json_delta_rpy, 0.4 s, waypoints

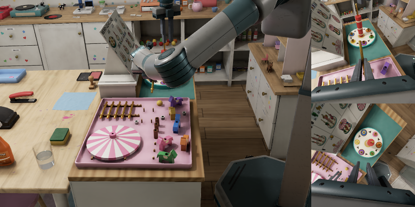R 593 60 1033, 0 0 -100, -54 -84 0, 26. L 559 251 903, 25 -64 -73, -93 -36 0, 9. Base. Camera -224 1376 1570, 49 -71 -50, -84 -54 -5

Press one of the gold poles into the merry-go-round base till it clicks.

{"right": {"position": {"x": -36.6, "y": 36.4, "z": 3.6}, "rotation": {"roll": 0.1, "pitch": 0.3, "yaw": 27.6}}, "left": {"position": {"x": -13.8, "y": -79.5, "z": 12.3}, "rotation": {"roll": -26.3, "pitch": -9.7, "yaw": -1.7}, "grip": 0.00}, "base": {"forward": 0.0, "left": 0.1, "turn_left": 0.0}}
